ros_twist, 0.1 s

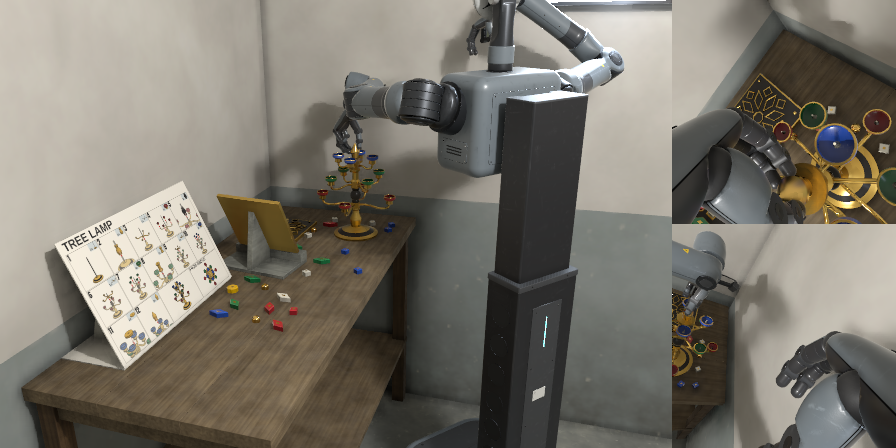R 422 -291 642, 0 1 -100, 99 16 1, 58, tips 17 10 123, 27 84 124, 6 84 124, -13 40 66. L 693 33 320, -41 -13 -90, -78 -46 42, 22, tips 17 -28 123, 25 -66 124, 6 -66 125, -13 -41 58. Base. Camera -1133 1181 810, 81 -48 -34, -51 -86 -2

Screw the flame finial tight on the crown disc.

right_twist: {linear: {x: 0.000, y: 0.000, z: 0.000}, angular: {x: 0.00, y: 0.00, z: 0.00}}
right_gripper: {position: 0.057}
right_thumb: {thumb_x: 0.000, thumb_y: 0.000, thumb_z: 0.000}
right_index: {index_x: 0.000, index_y: 0.000, index_z: 0.000}
right_middle: {middle_x: 0.000, middle_y: 0.000, middle_z: 0.000}
right_ring: {ring_x: 0.000, ring_y: 0.000, ring_z: 0.000}
left_twist: {linear: {x: 0.000, y: -0.008, z: -0.009}, angular: {x: 0.01, y: -0.01, z: -2.18}}
left_gripper: {position: 0.007}
left_thumb: {thumb_x: 0.000, thumb_y: 0.000, thumb_z: 0.000}
left_index: {index_x: 0.000, index_y: 0.000, index_z: 0.000}
left_middle: {middle_x: 0.000, middle_y: 0.000, middle_z: 0.000}
left_ring: {ring_x: 0.000, ring_y: 0.000, ring_z: 0.000}
cmd_vel: {linear: {x: 0.000, y: 0.000}, angular: {z: 0.00}}
